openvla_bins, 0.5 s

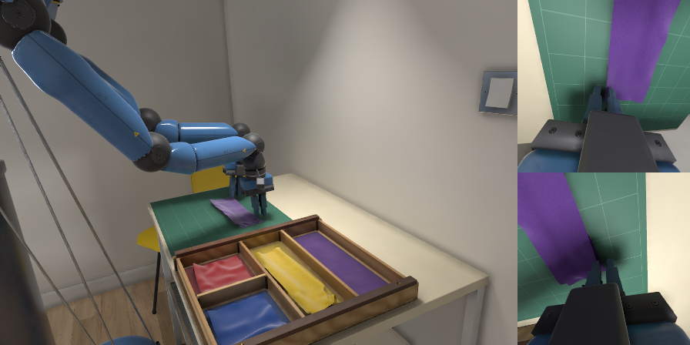R 4 128 1130, 11 94 33, 93 -21 30, 13. L -88 75 1303, -10 96 24, -93 0 -36, 13. Base. Camera 1286, -7 -95 -31

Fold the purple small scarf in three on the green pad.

132 107 124 128 128 128 35 133 105 123 128 128 128 35 128 128 128
